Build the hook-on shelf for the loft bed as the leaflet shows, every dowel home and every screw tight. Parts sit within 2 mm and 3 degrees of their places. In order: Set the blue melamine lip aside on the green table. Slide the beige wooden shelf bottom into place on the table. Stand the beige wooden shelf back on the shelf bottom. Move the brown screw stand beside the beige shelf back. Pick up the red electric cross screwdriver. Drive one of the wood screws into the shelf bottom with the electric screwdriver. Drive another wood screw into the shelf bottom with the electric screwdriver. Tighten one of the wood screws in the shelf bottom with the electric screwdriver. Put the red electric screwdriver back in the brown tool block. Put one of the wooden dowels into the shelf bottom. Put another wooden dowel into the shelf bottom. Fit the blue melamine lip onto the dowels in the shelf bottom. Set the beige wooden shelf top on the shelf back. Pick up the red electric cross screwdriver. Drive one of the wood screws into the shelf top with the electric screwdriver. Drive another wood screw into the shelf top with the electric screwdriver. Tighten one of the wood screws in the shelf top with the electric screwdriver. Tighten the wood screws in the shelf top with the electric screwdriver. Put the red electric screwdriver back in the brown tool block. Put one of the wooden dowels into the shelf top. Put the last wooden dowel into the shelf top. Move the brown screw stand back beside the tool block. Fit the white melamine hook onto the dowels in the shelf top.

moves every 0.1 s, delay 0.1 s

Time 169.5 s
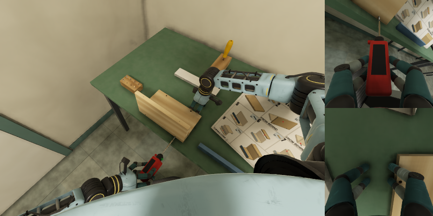C559 R548669349500600500439500421040t519472631i519528631m481527631r481472631e595578301 L486670271575556536566445448034t518525630i519475630m481475631r481525631e390600214 E488559

L504499504
R498501496i500505500 L504499505501500500500
Rm500507501 L504499505
R498501496i500507501 L504498505
Ri500509501m500509501
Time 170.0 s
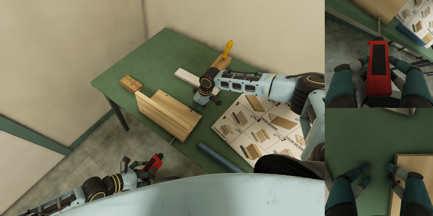C559 R548669349500600500439500421036t519472631i519524630m481524631r481472631e596578301 L486671272575556536566445448034t518525630i519475630m481475631r481525631e391601215 E488559

R498501496m500511501
Ri500511501m500512501
Ri500512502m500513501
Ri500513502m500514501
Ri500513502m500514501
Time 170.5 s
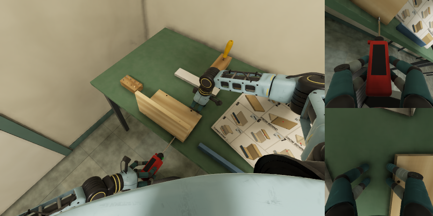C559 R548669349500600500439500421036t519472631i519524630m481524630r481472631e596578301 L486670272575556536566445448034t518525630i519475630m481475630r481525631e391601215 E488559

Ri500514502m500515502
Rm500515501
Ri500515501m500516501
Ri500515501m500516501
Ri500516501m500517501
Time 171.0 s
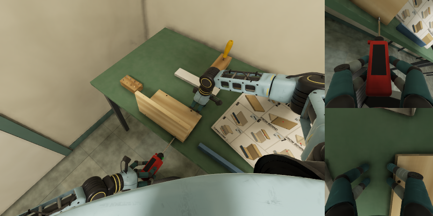C559 R548669349500600500439500421037t519472631i519525631m481525631r481472631e596578301 L486670272575556536566445448034t518525630i519475630m481475630r481525631e391601215 E488559

hold
Ri500516501m500517501
Ri500516501m500517501
Ri500516501m500517501
Ri500516501m500517501
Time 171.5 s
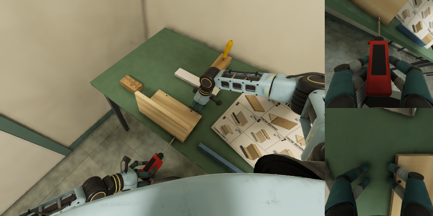C559 R548669349500600500439500421039t519472631i519527631m481527631r481472631e596578301 L486670272575556536566445448034t518525630i519475630m481475630r481525631e391601215 E488559

Ri500516501m500518501
Ri500516501
Ri500516501
hold
hold
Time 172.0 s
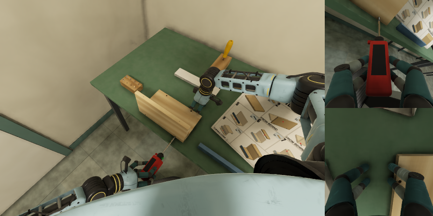C559 R548669349500600500439500421040t519472631i519528631m481528631r481472631e596578301 L486670272575556536566445448034t518525630i519475630m481475630r481525631e391601215 E488559

L503498503
R496502494m500518501 L504498504
R495502494i500516500 L505498505
R495502493 L505498506
Lt501464480i500551465m500550464r500449464
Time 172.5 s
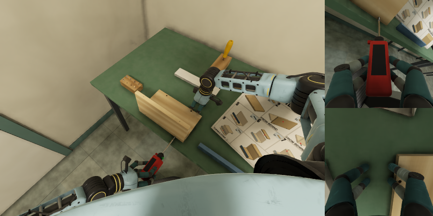C559 R548669349500600500439500421040t519472631i519528631m481527631r481472631e596578301 L487670272575556536566445448034t518525630i519475630m481475630r481525631e391601215 E488559

R495502493
R494502493 L505498506
hold
Ri500518501m500520501
hold
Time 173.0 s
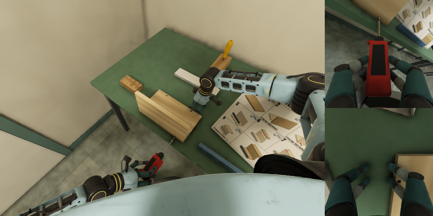C559 R548669349500600500439500421039t519472631i519526631m481526631r481472631e596578301 L487670272575556535566445449034t519524630i519474631m481475631r481525631e391601215 E488559

Ri500519501m500521500 L504498506
hold
Rm500522500
Ri500520501
Rm500523500
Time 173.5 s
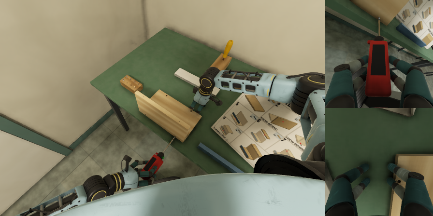C559 R548669348500600500439500421039t519472631i519527631m481526631r481472631e596578301 L487671272575556535566445449034t519524630i519474631m481475631r481525631e391602215 E488559

hold
Ri500521501m500523500
Rm500523500 L504498506
Rm500524500
hold
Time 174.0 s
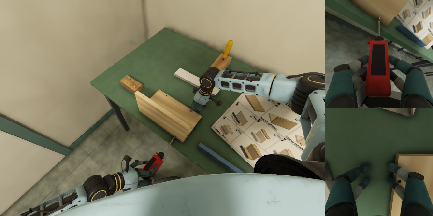C559 R548669348500600500439500421039t519472631i519527631m481527631r481472631e596578301 L487671272575556535566445449034t519524630i519474631m481475631r481525631e391602215 E488559

hold
hold
Ri500521500m500524500 L505497506
hold
hold
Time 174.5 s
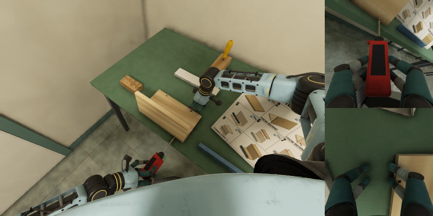C559 R548669349500600500439500421039t519472631i519527631m481527631r481472631e596578301 L487671273575556535566445449034t519524629i519474631m481475631r481525631e391602215 E488559

Rm500525500
hold
Ri500522500 L505498506
hold
hold
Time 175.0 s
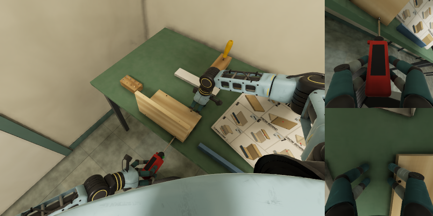C559 R548669349500600500439500421040t519472631i519528631m481527631r481472631e596578301 L487671273575556535566445449034t519524629i519474631m481475631r481525631e392602215 E488559

hold
Rm500525499
Rm500526499
hold
hold
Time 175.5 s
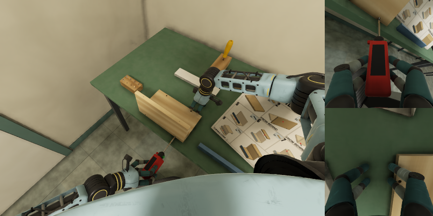C559 R548669349500600500439500421040t519472631i519528631m481528631r481472631e596578301 L487671273575556535566445449034t519524629i519474631m481475631r481525631e392602215 E488559

hold
hold
L505497506
L505498506
Ri500521501m500525500
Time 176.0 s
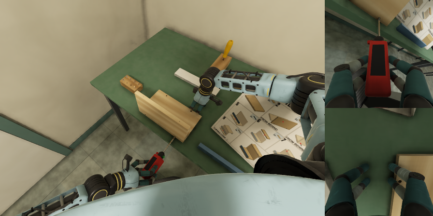C559 R548669349500600500439500421040t519472631i519528631m481528631r481472631e596578301 L488671273575556535566445449034t519524629i519474631m481475631r481525631e392602215 E488559

hold
hold
L504497507
Ri500520500
hold
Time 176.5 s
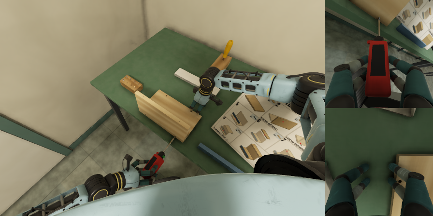C559 R548668349500600500439500421041t519472631i519529631m481528631r481472631e596578301 L488671273575556535566445449034t519524629i519474631m481475631r481525631e392602215 E488559

L505498507
hold
hold
L505497507
hold
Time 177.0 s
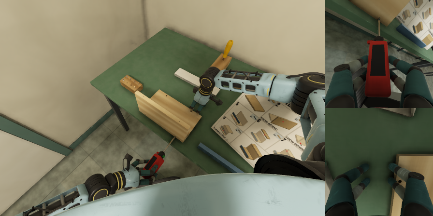C559 R548668349500600500439500421041t519472631i519529631m481528631r481472631e596578301 L488671273575556535566445449034t519524629i519474631m481475631r481525631e392603216 E488559

Ri500519500
Rm500524499
hold
hold
hold
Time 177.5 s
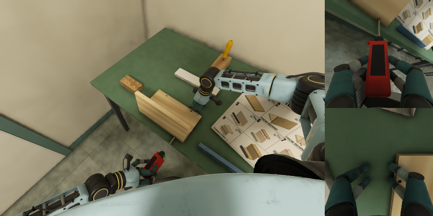C559 R548669349500600500439500421040t519472631i519528631m481528631r481472631e596578301 L488670274575556535566444449034t519524629i519473631m481475631r481525631e392603216 E488559

hold
hold
hold
hold
hold
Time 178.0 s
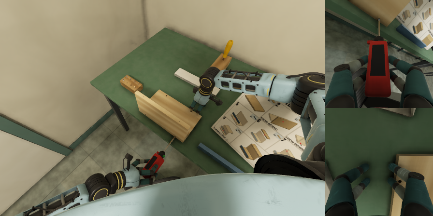C559 R548669349500600500439500421040t519472631i519528631m481528631r481472631e596578301 L488670274575556535566444449034t519524629i519473631m481475631r481525631e392603216 E488559

Rm500525500
hold
hold
hold
Ri500519500
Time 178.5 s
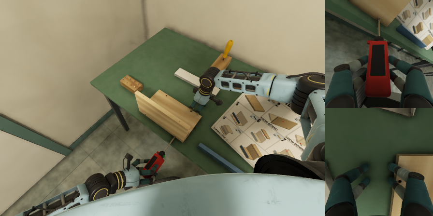C559 R548669349500600500439500421040t519472631i519528631m481528631r481472631e596578301 L488670274575556535566444449034t519524629i519473631m481475631r481525631e392603216 E488559

hold
hold
hold
hold
hold
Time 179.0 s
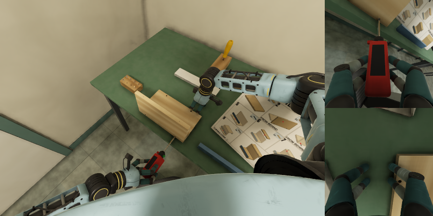C559 R548669349500600500439500421040t519472631i519528631m481528631r481472631e596578301 L488670274575556535566444449034t519524629i519473631m481475631r481525631e392603216 E488559

hold
hold
L504498506
hold
hold
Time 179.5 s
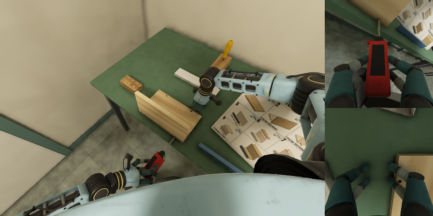C559 R548669349500600500439500421040t519472631i519528631m481528631r481472631e596578301 L488670274575556535566444449034t519524629i519473631m481475631r481525631e392603216 E488559

L504498507
hold
Ri500518500
hold
hold
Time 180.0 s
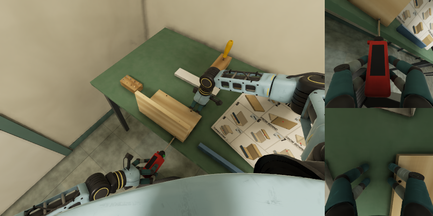C559 R548669349500600500439500421040t519472631i519528631m481528631r481472631e596578301 L488671274575556535565444449034t519524629i519473631m481474631r481525631e392603216 E488559

hold
hold
L505498507
hold
hold
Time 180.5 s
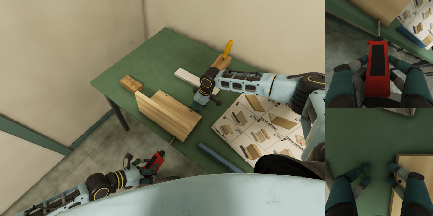C559 R548669349500600500439500421040t519472631i519528631m481528631r481472631e596578301 L488671274575556535565444449034t519524629i519473631m481474631r481525631e392603216 E488559

L505497507
hold
hold
L505498507
hold
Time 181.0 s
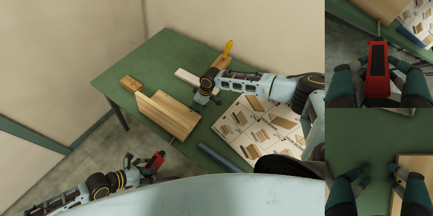C559 R548669349500600500439500421040t519472631i519528631m481528631r481472631e596578301 L489670274575556535566444449034t519523629i519473631m481474631r481525631e393603216 E488559

hold
L505498507
Rm500526499
hold
Ri500519500
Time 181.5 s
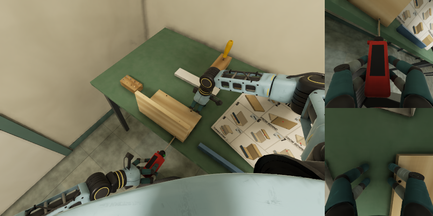C559 R548669349500600500439500421040t519472631i519528631m481528631r481472631e596578301 L489671274575556535565444449034t519523629i519473631m481474631r481525631e393603216 E488559

L505498507
hold
L506498507
hold
hold
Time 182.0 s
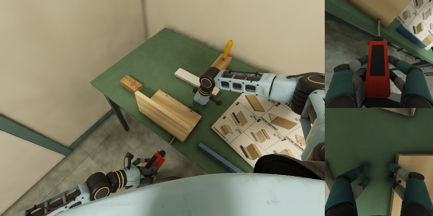C559 R548669349500600500439500421040t519472631i519528631m481528631r481472631e596578301 L489671274575556535565444449034t519523629i519473631m481474631r481525631e393603216 E488559

L505498508
hold
hold
L505498508
hold
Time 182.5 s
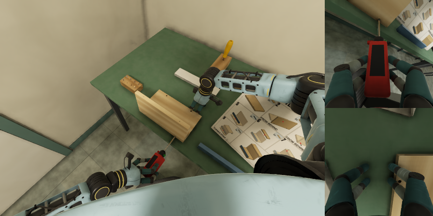C559 R548669349500600500439500421040t519472631i519528631m481528631r481472631e596578301 L489671275575556535565444449034t519523629i519473631m481474631r481525631e393603217 E488559

hold
Rm500527499 L506497508
hold
hold
hold
